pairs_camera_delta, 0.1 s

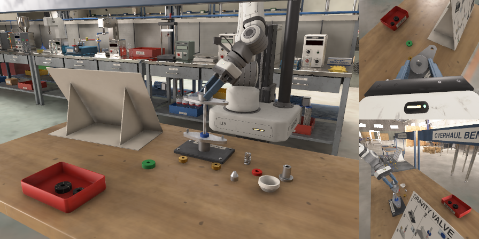R 83 -82 932, -66 74 13, -17 -31 94, 47. Base. Camera 420, -1 -95 -31

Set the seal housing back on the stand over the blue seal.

position x=+1 y=+5 z=+2 rotation rx=-0.1 ry=+0.0 rz=+0.1 grip=-8 | base forward=+0 left=+0 turn_left=+0.0
